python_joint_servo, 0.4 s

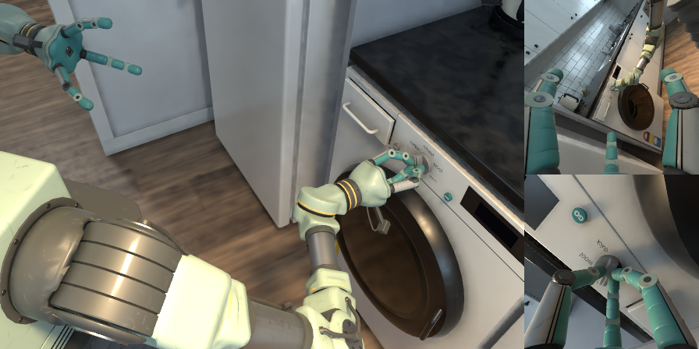R joints 17 36 -26 88 -29 -76 0, 594 -513 794, 71 -70 -1, 65 67 -36, 6, tips 0 -18 145, 7 5 145, -5 6 144. L joints 76 51 -83 100 -28 57 143, 466 61 1010, -13 -99 -7, -92 15 -37, 142, tips 0 82 147, 71 -41 147, -71 -41 147. Torso joints 280. Camera -124 -415 1505, 63 20 -75, 30 -95 -1
right.servo_j([0.296, 0.634, -0.450, 1.544, -0.504, -1.322, 0.006])
right.gripper.move(0.006)
right.move_thumb(0.000, -0.018, 0.145)
right.move_index(0.007, 0.005, 0.145)
right.move_middle(-0.005, 0.006, 0.144)
left.servo_j([1.318, 0.893, -1.442, 1.744, -0.492, 1.000, 2.494])
left.gripper.move(0.142)
left.move_thumb(0.000, 0.082, 0.147)
left.move_index(0.071, -0.041, 0.147)
left.move_middle(-0.071, -0.041, 0.147)
torso.move(0.280)

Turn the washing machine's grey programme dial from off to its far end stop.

right.servo_j([0.233, 0.482, -0.196, 1.561, -0.656, -1.127, 0.713])
right.gripper.move(0.000)
right.move_thumb(0.000, -0.001, 0.136)
right.move_index(-0.008, -0.010, 0.132)
right.move_middle(0.005, -0.013, 0.133)
left.servo_j([1.318, 0.893, -1.442, 1.746, -0.492, 0.998, 2.494])
